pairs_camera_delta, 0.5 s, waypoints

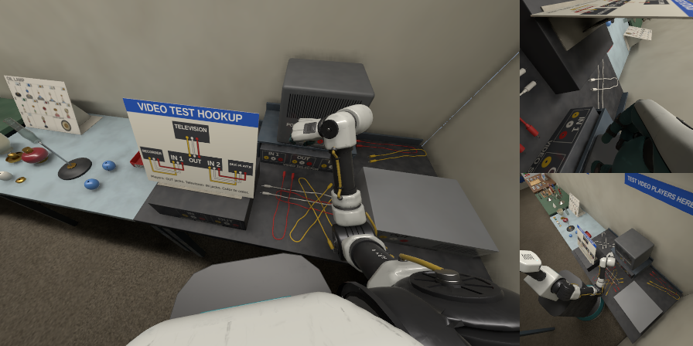R 148 -110 641, 10 12 99, -98 -16 12, 14, tips 15 26 124, 15 67 126, 6 44 75, -10 40 66, -22 39 59. Base. Head -9 52. Camera 661, 0 -60 -80

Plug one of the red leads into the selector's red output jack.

position x=+6 y=+113 z=+138 rotation rx=+11.3 ry=+3.0 rz=-0.9 grip=+1 thumb thumb_x=+0 thumb_y=+1 thumb_z=+0 index index_x=+0 index_y=-1 index_z=+0 middle middle_x=+0 middle_y=+0 middle_z=-1 ring ring_x=+0 ring_y=+0 ring_z=+0 little little_x=+0 little_y=+0 little_z=+1
